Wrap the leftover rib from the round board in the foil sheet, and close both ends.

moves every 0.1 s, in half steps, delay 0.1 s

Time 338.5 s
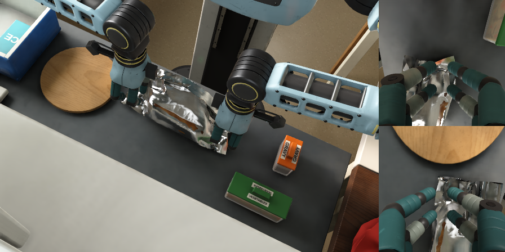C564 R490694361501600500536500593014t519484631i519515631m481515631r481485631e430644407 L542695338500600499464499407014t518515631i519485631m481485631r481515631e612622315

R504476500t500479500i500522500m500521500r500478500 L503474506t500522500i500478500m500479500r500522500
R506464499t500469500i500532500m500532500r500468500 L501464510t500531500i500468500m500468500r500532500
R510460501t500467500i500535500m500535500r500465500 L498462514t500533500i500465500m500465500r500534500
R514460502i500525499r500475499 L496464519m500475499
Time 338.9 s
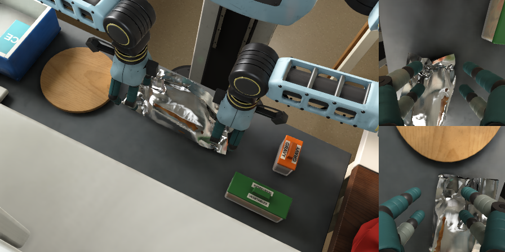C564 R491690361501600500536500593064t519459632i519539632m481539632r481461632e430643406 L542691339499600499464499407064t518541632i519461632m481461632r481539632e613621315

R519464504m500514499 L495468523i500486499r500514499
R523470505 L493472525
R523476505 L491478527
R519486506 L492486521
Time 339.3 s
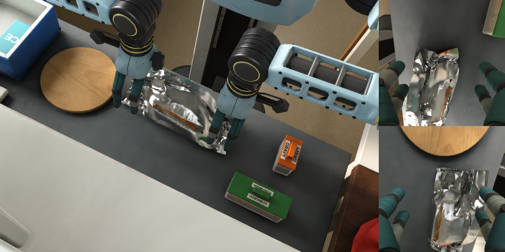C564 R494684361501600500536500593099t519443631i519558631m481557631r481442631e431641403 L541686342500600499464499407099t518558631i519443631m481443631r481557631e611619315

hold
hold
R500498502
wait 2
R508500497500504500500t500501500i500497501m500498501r500503501 L488500499500504500500t500499500i500502501m500503501r500497501
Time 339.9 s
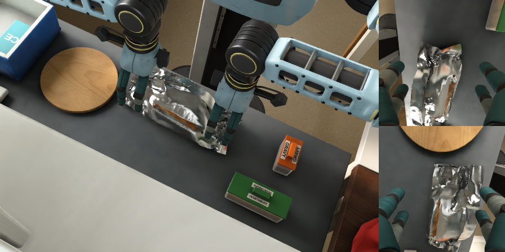C564 R495683362501600500536500593099t519442631i519558631m481558631r481442631e432641401 L540685344500600499464499407099t518558631i519442631m481442631r481558631e609618314

R513502490500508500500t500504501i500492502m500493502r500508502 L475500497500508500500t500496501i500507502m500508502r500492502
R519504488500512500500t500501500i500498500m500499500r500502500 L465502496500512500500t500499500i500502500m500502500r500497500
R521506488500514500500t500503501i500494501m500494501r500506501 L461506494500512502500t500496501i500506501m500506501r500493501
R519510490500512500500t500501499i500501499m500500499r500499499 L463508496498512502500t500499499i500500499m500499499r500501499e465498496
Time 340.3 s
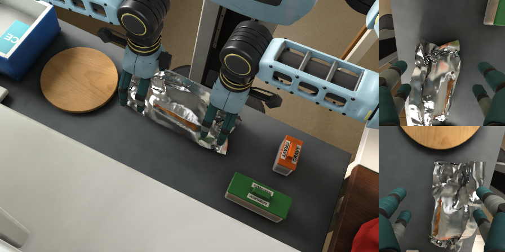C564 R497683361501600500539499592092t519445632i519553632m481554632r481447632e433641399 L537685344500600499461499408093t518555632i519446632m481447632r481553632e606618314

R519512492498510500500t500501500i500498500m500499500r500502500 L468508500498510502500t500499500i500501500m500502500r500498500
R518514496498508500500t500500499i500502499m500501499r500498499 L476512501t500500499i500498499m500498499r500503499
R516518498t500502500i500496500m500497500r500504500 L482516504500504500500t500498500i500503500m500503500r500496500
R516524502t500499499i500502499m500503499r500498499 L491526507t500501499i500498499m500498499r500502499
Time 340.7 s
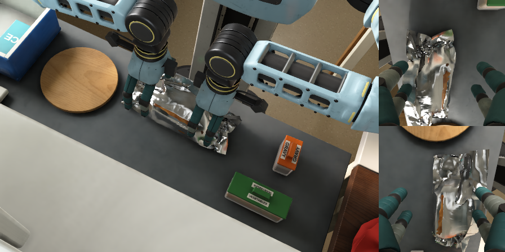C564 R500686359500600500546500589090t519446631i519553632m481553632r481447632e436642396 L531687343499600499455499410091t518554631i519447632m481447632r481552632e599618313

R515532504t500500499m500501499 L495532513t500501499i500499499
R513538509t500499500 L500540516t500501500
R509540511i500501500r500499500 L502540518r500502500
R507538511 L504540514
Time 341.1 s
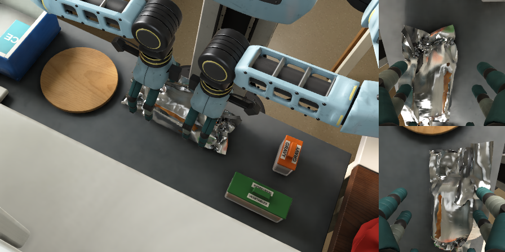C564 R502690359500600500546500589091t519446631i519554631m481554631r481446631e437644396 L530691344500600499455499411092t518554631i519446631m481446631r481553631e598620313

R505538507 L503538510
R502538504 L500538502
R498538498 L498538498
R495536494 L497534494
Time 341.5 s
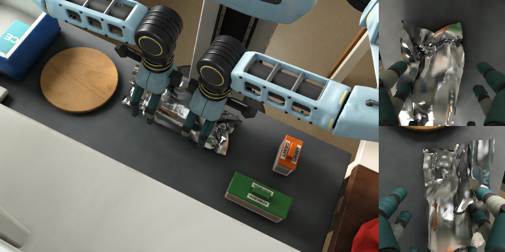C564 R503697360500600500546500589092t519446631i519554631m481554631r481446631e437647397 L531698346500600499455499411092t518554631i519446631m481446631r481554631e596624313

R495532493 L495532493
R495530491 L495528491
R495524489 L495524489
R495516493
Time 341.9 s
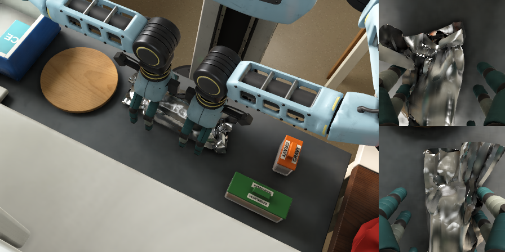C564 R502702359501600500546500589092t519446631i519554631m481554631r481446631e438649398 L530704344500600499455499411092t518554631i519446631m481446631r481554631e595627313

R498508496 L498508496
hold
hold
hold
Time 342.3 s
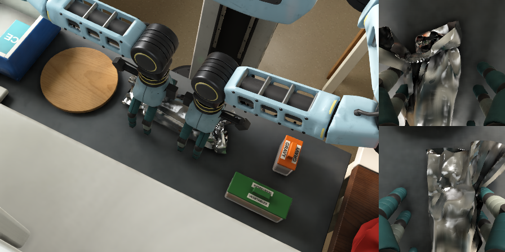C564 R502704358501600500546500589092t519446631i519554631m481554631r481446631e438650398 L529706343499600499455499411092t518554631i519446631m481446631r481554631e595628313

R500504496 L500504498
R497506492 L497506492
R495506489 L495508489
R492504487 L492504487
L495502491
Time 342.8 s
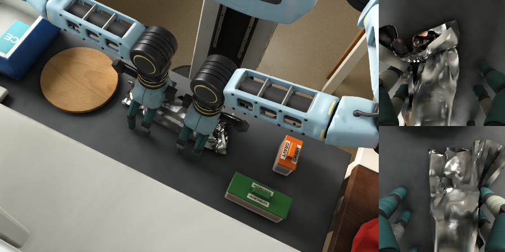C564 R501705357501600500546500589092t519446631i519554631m481554631r481446631e438650398 L529707342499600499455499411092t518554631i519446631m481446631r481554631e595628313

R497500494
hold
hold
hold
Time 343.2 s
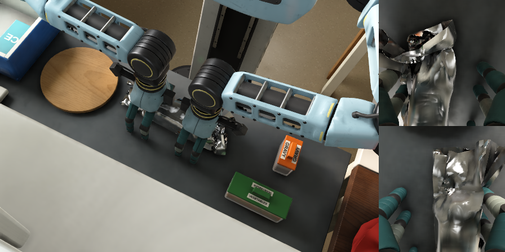C564 R500706355501600500546500589092t519446631i519554631m481554631r481446631e438650398 L528707341499600499455499411092t518554631i519446631m481446631r481554631e595628313

R505490511t500494500i500506500m500506500r500494500 L505488509t500506500i500494500m500494500r500506500
R510480521 L510478519m500493500
R511464523 L510464521m500495500
R508450519 L510454519e504470498
R503440512 L507442511
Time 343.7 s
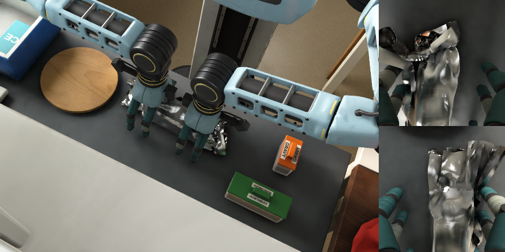C564 R501703357501600500546500589103t519440631i519560631m481559631r481441631e438649398 L529704343499600499455499411104t518560631i519440631m481440631r481560631e595627313

R501434510 L509434507
R497436510 L513434505
R492442515 L518442502
R481452524 L532450496
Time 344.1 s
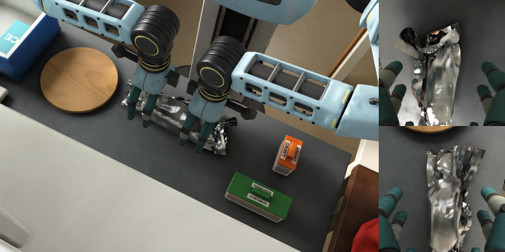C564 R502693359501600499546500589104t519440631i519560631m481560631r481440631e437646397 L530694344499600499455498411104t518560631i519440631m481439631r481560631e597621313

R468460534 L545458489
R458472539 L555472486
R456484539 L557484486
R456492535 L553492486
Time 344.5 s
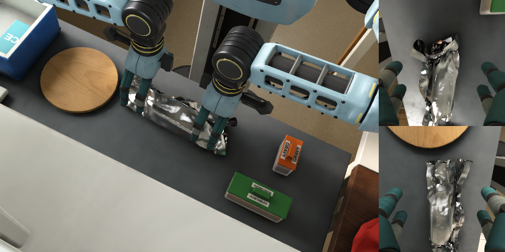C564 R496686364501600499546500589104t519440631i519560631m481560631r481440631e431642404 L537687342499600499455499411104t518560631i519440631m481439631r481560631e608618314

R461496531 L549494486
R472498521 L533496490
R485500512 L520498496
hold
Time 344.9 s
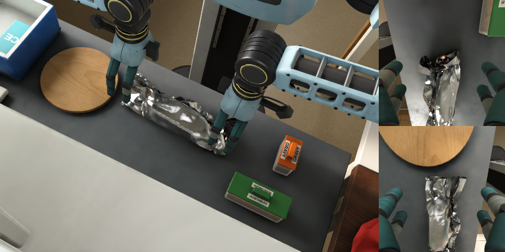C564 R490685369501600499546500589104t519440631i519560631m481560631r481440631e428641411 L544686340499600499455499411104t518560631i519440631m481439631r481560631e616618316

hold
hold
hold
R490500503505500507500t500512500i500488500m500487500r500512500 L509500495t500488500i500513500m500513500r500488500
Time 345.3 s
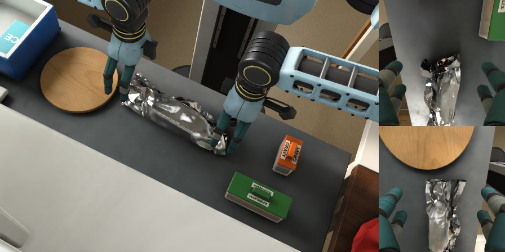C564 R490685369501600500546500589104t519440631i519560631m481560631r481440631e428641411 L545686340499600499455499411104t518560631i519440631m481439631r481560631e616618316

R478502504508500517500 L517502490
R469506508513500525500t500511500i500489500m500488500r500512500e503482475 L524504485t500489500i500512500m500512500r500488500
R467510508513500529500t500511500i500489500m500488500r500511500e505472469 L528508483t500489500i500512500m500512500r500488500
R469514508516500532500t500511500i500489500m500488500r500512500e509466459 L528512483t500489500i500513500m500512500r500488500
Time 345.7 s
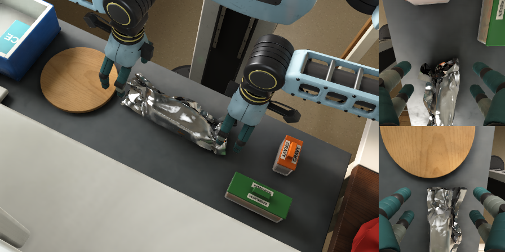C564 R486686369492600504546500589080t519452631i519549631m481547631r481452631e428640409 L547686338499600499455499411079t518548631i519452631m481452631r481548631e619618316

R472518505516500534500t500511500i500489500m500488500r500512500e516468450 L528518483t500489500i500512500m500512500r500488500
R478528502518500538500t500511500i500489500m500488500r500512500e527472437 L526532481t500489500i500512500m500512500r500488500
R484536500516500538500t500512500i500488500m500488500r500512500e535478432 L524546479t500488500i500512500m500512500r500488500
R490544499514500533500t500512500i500488500m500488500r500512500e533482438 L518554484t500488500i500512500m500512500r500488500
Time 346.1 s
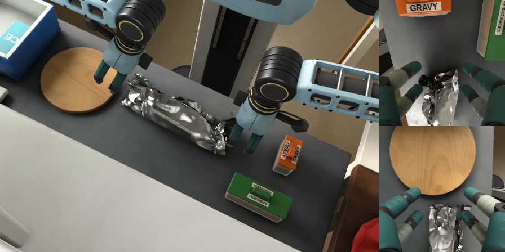C564 R481690370470594515546500589049t519469631i519534631m481531631r481468631e432634399 L552691335499600499455499411047t518531631i519469631m481468631r481533631e625621319

R496546500509500523500t500513500i500488500m500488500r500512500e529482450 L513556490t500487500i500512500m500512500r500488500
R498546502t500513500i500487500m500488500r500513500e520482466 L508554497t500487500i500512500m500512500r500488500
R498544502t500506500i500487500m500490500r500511500e514482478 L502548502t500494500i500510500m500511500r500488500
R498540502t500505500i500494500m500495500r500506500 L500544504t500495500i500505500m500505500r500494500
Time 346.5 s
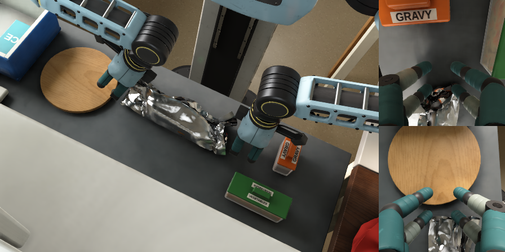C564 R480698370461590519546502589020t519483632i519519632m481518631r481482631e436631392 L554700333500600499455499411018t518517632i519482631m481482631r481519631e626625319

R500534502500500500500t500502499i500498499r500502499 L498538504t500498499r500499499
R500524502t500506498i500494498m500494498r500506498 Lt500494498i500506498m500506498r500495498
Rt500501500i500499500m500499500r500501500 L500514502t500499500i500501500m500501500r500499500
Rt500503499i500495498m500495498r500505498 Lt500497499i500505498m500505498r500495498
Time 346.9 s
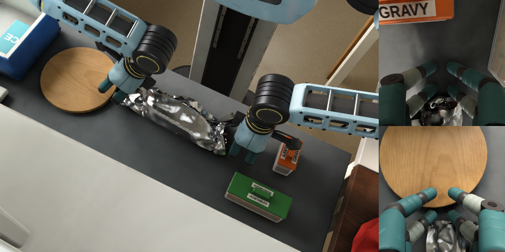C564 R480702370461590519546501589010t519487630i519514630m481513630r481487630e437632391 L554705333500600499455499411010t518513630i519487630m481486630r481514630e624626318

Rt500499501i500500501m500501501r500499501 Lt500497499i500505498m500505498r500494498
Lt500501501i500499501m500500501r500500501
Ri500501501 Lt500503501
R502502502t500499500 L498500502t500503501
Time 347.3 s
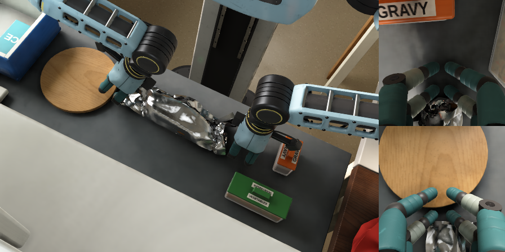C564 R480702370461590519546502589011t519487631i519514631m481514631r481486631e437632392 L554706333499600499455499411008t518512631i519488630m481488630r481512630e624626319

R502506502 L496504502
R504510500 L494506505
R506508497 L494506505
R509506495500500498500 L493502507
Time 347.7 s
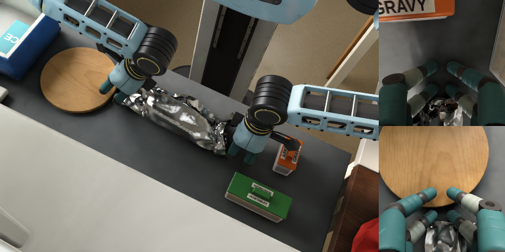C564 R480703370461590519546501589012t519486631i519514631m481514631r481486631e437632391 L553706334499600499455499411012t518514631i519486631m481486631r481514631e624627318

R515504494498500496500 L491500507
R519504492497500492500 L487500508
R521504492495500491500 L485500510
R521504490495500491500 L483500510
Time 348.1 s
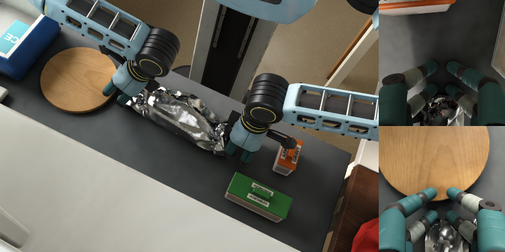C564 R483703369463591518546501589012t519486631i519514631m481513631r481486631e438633390 L551707334499600499455499411012t518514631i519486631m481486631r481514631e622627318

R521506492495500489500 L485498510
R521506492493500489500 L485498510
R521506492492500487500 L485498508
R519506492492500485500m500502501 L485500508
